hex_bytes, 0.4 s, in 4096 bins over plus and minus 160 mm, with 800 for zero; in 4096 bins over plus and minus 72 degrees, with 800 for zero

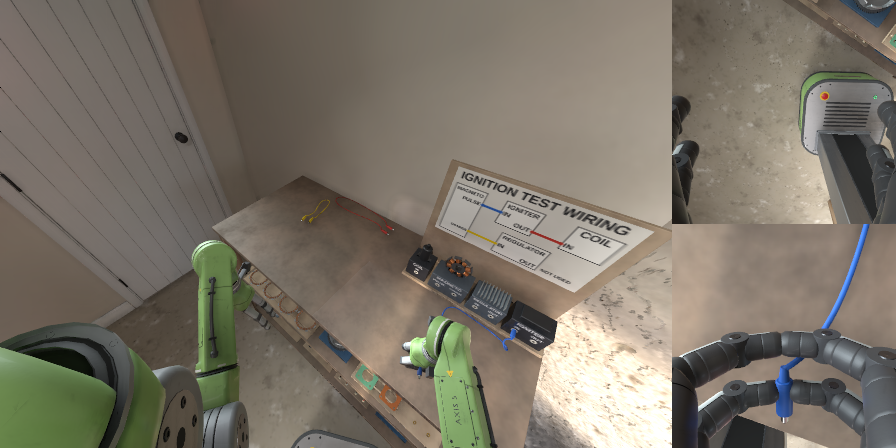R 239 759 222, 4 99 13, 97 0 -26, 0, tips 18 -6 130, 18 4 130, -18 11 129, -18 -11 129. L -260 659 314, 0 100 0, 98 0 -20, 126, tips 18 74 147, 18 -74 147, -18 -74 147, -18 74 147. Base. Head 12 44. Camera 796, 0 69 72, 100 0 0

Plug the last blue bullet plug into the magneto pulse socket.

AE77AE7A079B7FEAE2FFF800800800800800800800800800800800800801800800800800800000800800800800800800800800800800800800800800800800800
